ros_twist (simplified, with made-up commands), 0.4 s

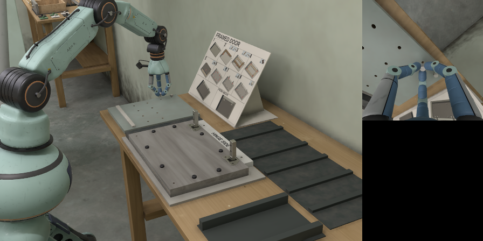R 520 338 32, 0 -1 -100, 97 25 0, 9, tips 0 -13 146, 12 6 146, -10 6 146. Base. Camera -71 -1340 699, 34 84 -41, 92 -40 -5

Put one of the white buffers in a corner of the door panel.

twist: {linear: {x: -0.014, y: -0.028, z: 0.075}, angular: {x: 0.00, y: 0.00, z: 0.00}}
gripper: {position: 0.000}
thumb: {thumb_x: 0.000, thumb_y: 0.000, thumb_z: 0.000}
index: {index_x: 0.000, index_y: 0.000, index_z: 0.000}
middle: {middle_x: 0.000, middle_y: 0.000, middle_z: 0.000}
cmd_vel: {linear: {x: 0.000, y: 0.000}, angular: {z: 0.000}}
